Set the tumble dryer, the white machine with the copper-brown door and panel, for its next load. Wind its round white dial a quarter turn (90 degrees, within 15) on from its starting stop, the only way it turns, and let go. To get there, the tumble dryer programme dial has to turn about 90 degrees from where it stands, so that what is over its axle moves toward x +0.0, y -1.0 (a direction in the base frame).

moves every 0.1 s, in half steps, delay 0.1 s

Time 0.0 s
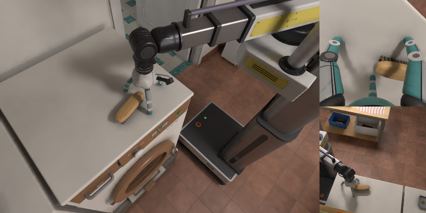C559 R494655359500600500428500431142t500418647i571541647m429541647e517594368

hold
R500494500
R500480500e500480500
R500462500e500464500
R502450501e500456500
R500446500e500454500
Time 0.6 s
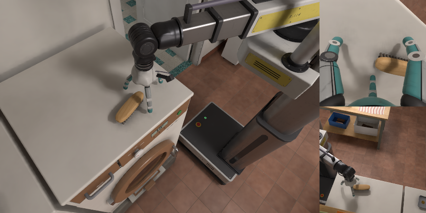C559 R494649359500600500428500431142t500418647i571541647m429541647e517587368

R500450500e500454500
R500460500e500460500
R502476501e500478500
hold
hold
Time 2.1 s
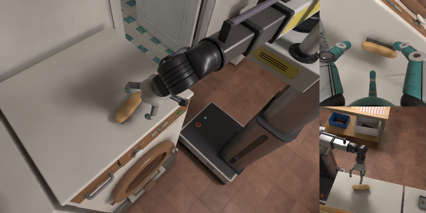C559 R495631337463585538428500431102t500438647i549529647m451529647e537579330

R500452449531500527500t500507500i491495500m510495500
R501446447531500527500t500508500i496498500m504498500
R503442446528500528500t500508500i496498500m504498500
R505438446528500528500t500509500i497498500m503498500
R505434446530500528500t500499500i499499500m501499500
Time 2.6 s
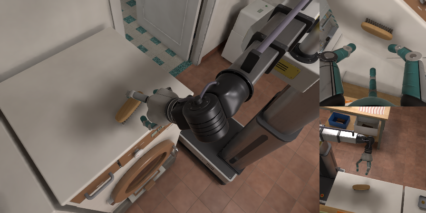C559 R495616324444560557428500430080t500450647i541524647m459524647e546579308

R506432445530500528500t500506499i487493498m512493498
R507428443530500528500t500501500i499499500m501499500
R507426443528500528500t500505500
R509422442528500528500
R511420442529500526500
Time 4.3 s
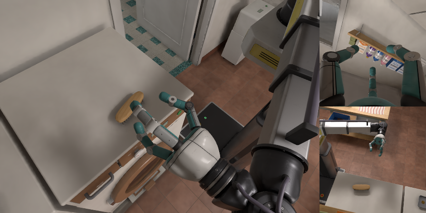C559 R500580296430500572428500430074t500455647i539522647m461522647e555579274

R500512500e498514499
R499520502e498522499
R499526502e498528499
R500534500e498534499
R500540500e499540497
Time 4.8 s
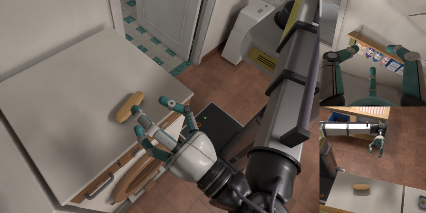C559 R500585296430500572428500430074t500455647i539522647m461522647e555585274

R500546500e500542500
R500550500e500544500
R500556500e498546499
R502556501e500544500
R502552501e500544500
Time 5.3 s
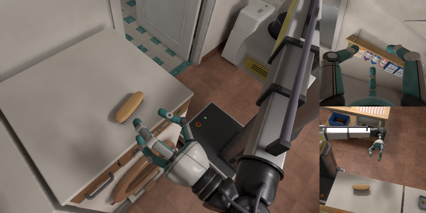C559 R500599296430502572428500430074t500455647i539522647m461522647e555597274

R500550500e498544499
R500548500e498544499
R500550500e498544499
R502550501e500544500
R500550500e498544499
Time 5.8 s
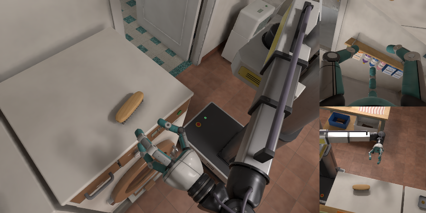C559 R500611296430502572428500430074t500455647i539522647m461522647e555610274

R500550500e498544499
R500550500e498544499
R500550500e500544500
R500552500e500544500
R499548502e500544500
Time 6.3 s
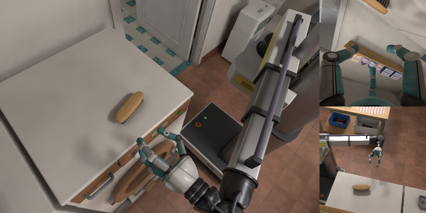C559 R500624296430502572428500430074t500455647i539522647m461522647e555622274

R501548503e500544500
R502550501e500544500
R500552500e499544497
R500552500e498544499
R500552500e498544499
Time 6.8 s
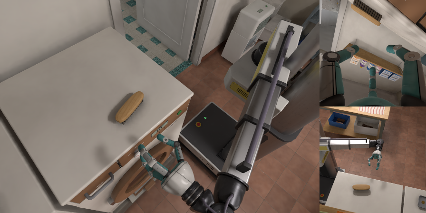C559 R500636296430502572428500430074t500455647i539522647m461522647e555635274

R500548500e499544497
R500548500e498544499
R500550500e498544499
R500550500e500544500
R500550500e500544500
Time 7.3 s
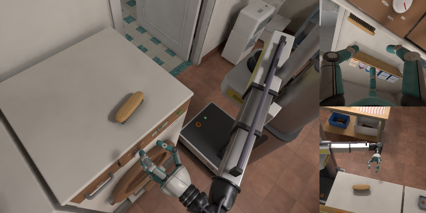C559 R500649296430502572428500430074t500455647i539522647m461522647e555647274

R502550501e500544500
R502550501e500544500
R500550500e498544499
R500550500e498544499
R500550500e498544499
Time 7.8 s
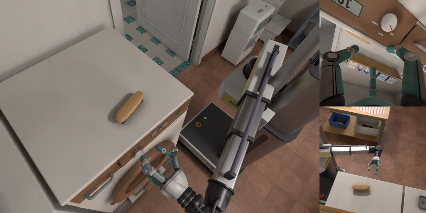C559 R500661296430502572428500430074t500455647i539522647m461522647e555660274

R500548500e498544499
R500550500e498544499
R499550502e500544500
R499546502e500544500
R500540500e500544500
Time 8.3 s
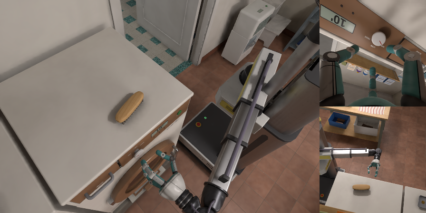C559 R500673296430501572428500430074t500455647i539522647m461522647e555672274

R500534500e501540498
R502526501e501528498
R502516501e500518500
R500508500e499510497
hold
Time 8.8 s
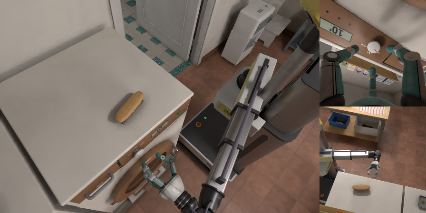C559 R500680296430500572428500430074t500455647i539522647m461522647e555679274

hold
R489502513t500501500i499500500m501500500
R476504525t500504500i496498500m504498500
R466504532499500497500t500505500i495498500
R466504532t500505500i495497500m505497500
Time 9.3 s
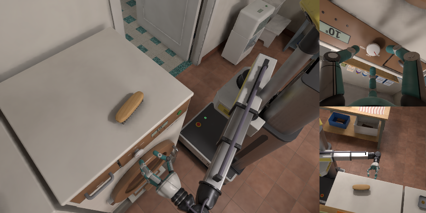C559 R495680300430501572428500430068t500458647i536521647m464521647e552679278

R472502528t500504499i495497499m505497499
R477502521t500512497i486492496m514492496
R484500515t500502499i497498499m503498499
R491500512t500498501i503502501m497502501
hold
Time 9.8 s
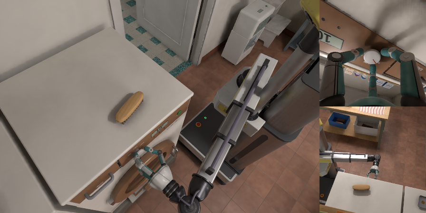C559 R490680306430502572428500430052t500464646i529517646m471517646e547679282

Ri504502501m496502501
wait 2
Rt500504500i497498500m503498500
Rt500505500i496498500m504498500
Rt500505500i496498500m504498500
Rt500505500i496498500m504498500
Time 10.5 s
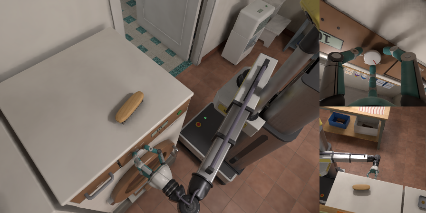C559 R490680306430502572428500430053t500466647i530517647m470517647e547679283

Rt500505500i496498500m504498500
Rt500505500i496498500m504498500
Rt500505500i496498500m504498500
Rt500503500i496497500m500499500
R500500500493500508500t500500499i496497500
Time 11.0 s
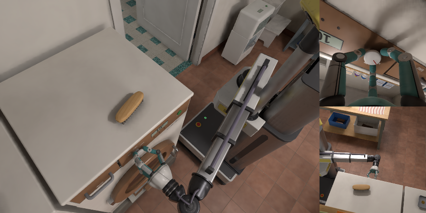C559 R490680306430502572428500430041t500472647i524514647m474515647e547679283

R498500499482500519500t500502499i499499499m502499499
R500500500468502533500t500509497i492496497m510494497
R500500500457502546500t500515495i486493493m517491493
R500500500450502554500t500518493i480489490m522487490
R500500500446500557500m521487490
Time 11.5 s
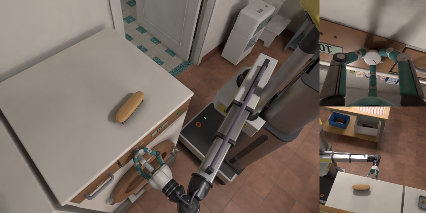C559 R490680306431502572433463436038t500474646i523513646m475515646e547679282

R500500500446500557500
R500500500446502557500
R500500500446502557500m520486490
R501500503446502557500
R501500503450500552500
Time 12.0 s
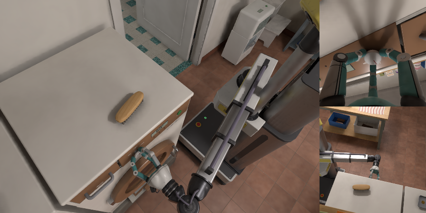C559 R490680305430502572466411469037t500474646i523513646m476515646e547679282

R501500503456500548500
R501500503464502538500
R501500503473502526500
R501500503484500515500
hold
